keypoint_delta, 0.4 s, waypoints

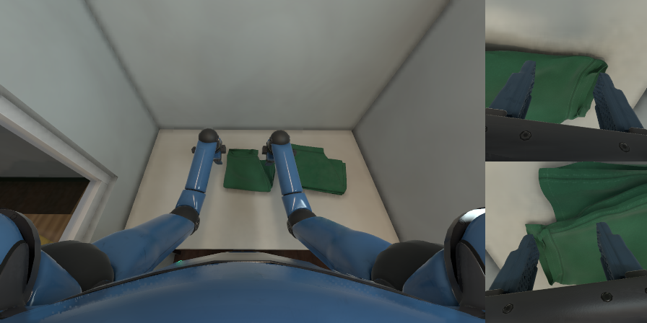R 130 751 509, -7 96 28, -5 27 -96, 65. L -118 751 517, 7 96 27, 1 -27 96, 66. Base. Head 0 57. Camera 879, 0 84 54, 100 0 0

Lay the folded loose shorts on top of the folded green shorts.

R529501446502513484500498469 L483500455502513484497499470 B500500500 E499500
